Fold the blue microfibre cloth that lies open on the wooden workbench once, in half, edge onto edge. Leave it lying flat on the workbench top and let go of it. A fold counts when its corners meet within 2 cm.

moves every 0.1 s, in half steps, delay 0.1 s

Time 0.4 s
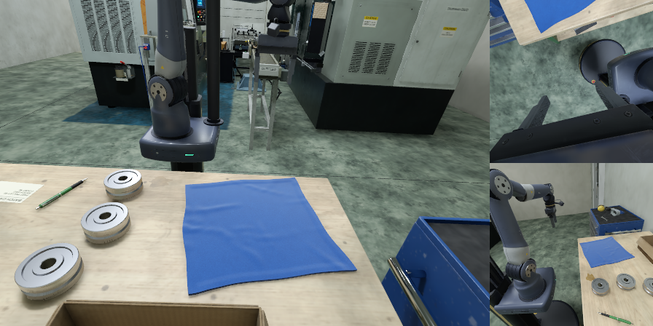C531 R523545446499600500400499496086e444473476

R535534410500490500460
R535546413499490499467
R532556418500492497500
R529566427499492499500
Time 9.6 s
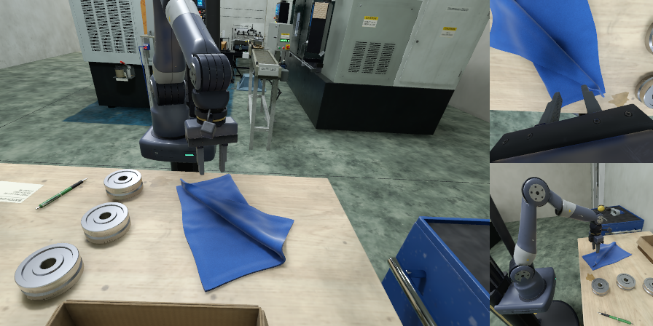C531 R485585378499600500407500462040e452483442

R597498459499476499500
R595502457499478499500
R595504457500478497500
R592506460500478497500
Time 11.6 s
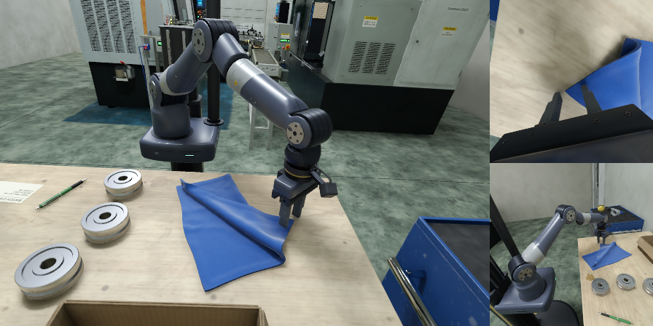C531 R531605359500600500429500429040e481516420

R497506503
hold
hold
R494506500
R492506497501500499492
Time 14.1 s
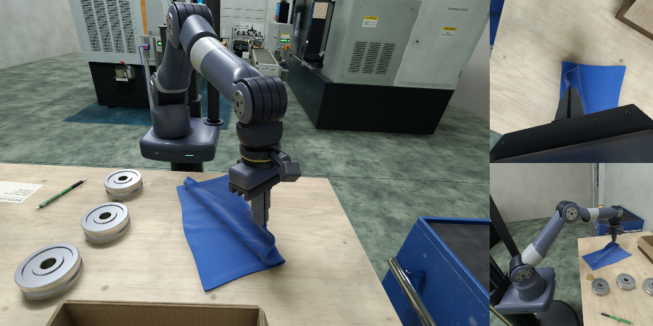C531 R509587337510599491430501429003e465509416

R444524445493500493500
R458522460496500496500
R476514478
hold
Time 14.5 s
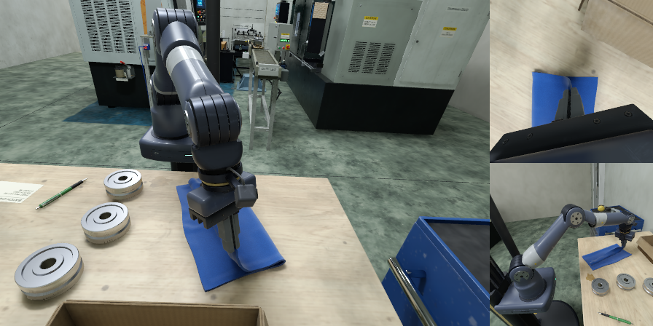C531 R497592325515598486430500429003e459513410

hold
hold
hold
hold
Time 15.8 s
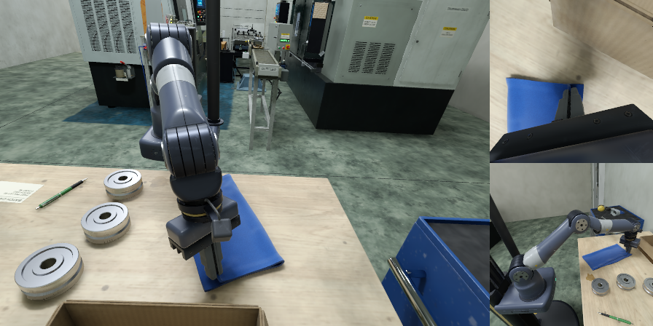C531 R491601319515598485430500429003e457519405

hold
hold
hold
hold
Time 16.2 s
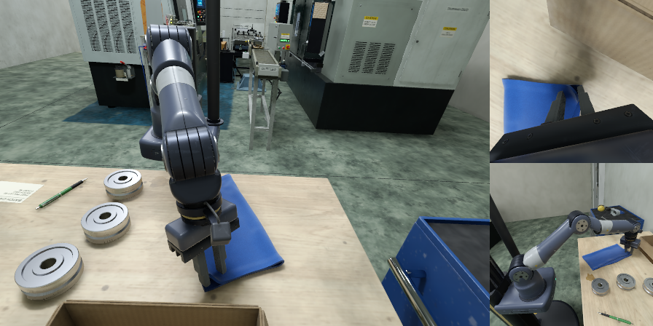C531 R491602318514598485430499429026e457520404

R497494503500500500514
R494478506
R490460510
R486438517
R481422521504500501500
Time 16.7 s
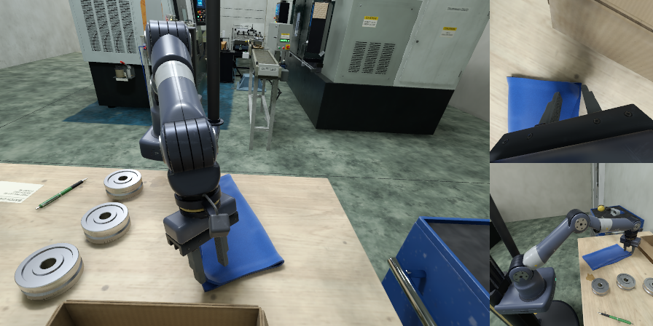C531 R490598319514598485430499429040e456517406

R473412527507500504500
R467410532506500506500
R460410539506500506500
R456414546507500507500
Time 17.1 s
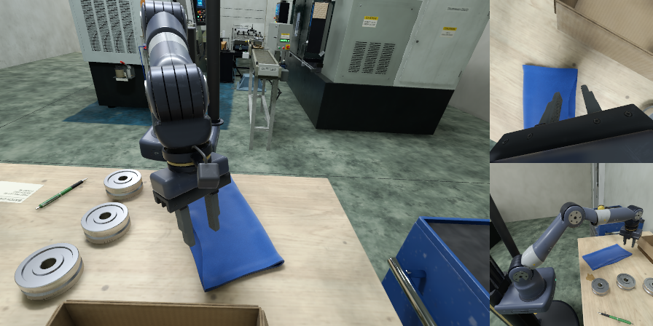C531 R485580325512599488430500429040e453507412

R450422552507500507500
R445430556507500507500
R438442563507500507500
R431454567507500507500
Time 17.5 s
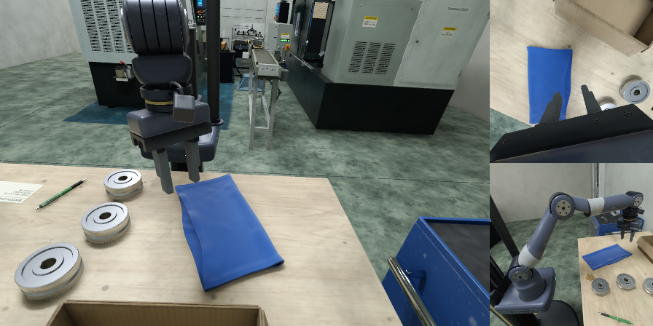C531 R476564334508599492430500429040e448496421

R430468571507500507500
R431482570507500507500
R443494559506500506500
R456502543504500504500
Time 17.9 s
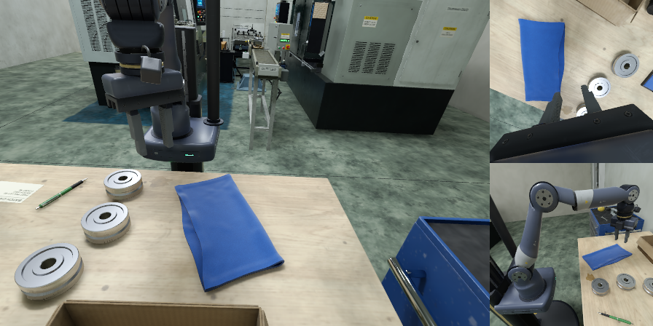C531 R460555350502600497430500429040e441485434

R474502525
hold
hold
hold
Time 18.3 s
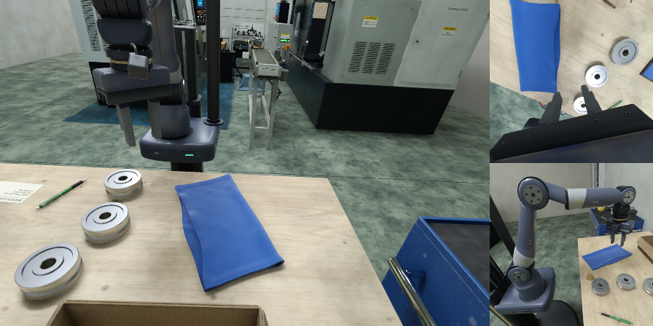C531 R454555356500600499430500429040e439482439

hold
hold
hold
hold
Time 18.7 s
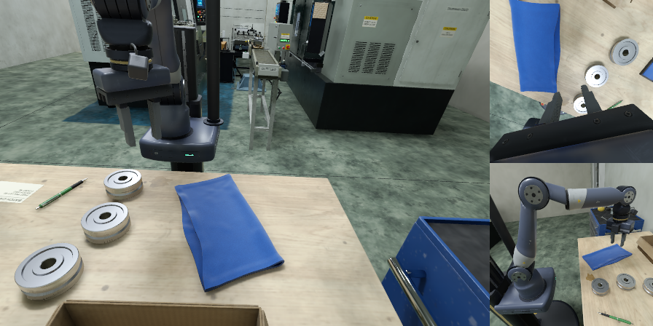C531 R454555356500600499430500429040e439482439

hold
hold
hold
hold
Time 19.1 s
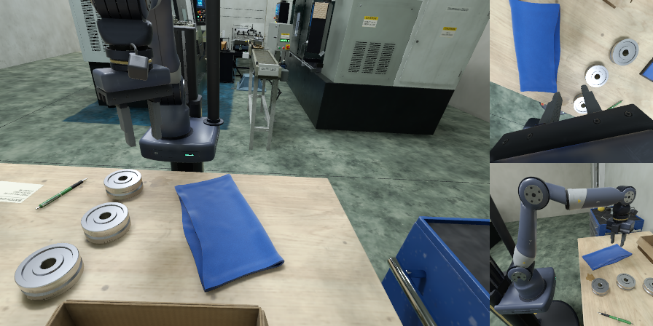C531 R454555356500600499430500429040e439482439

done
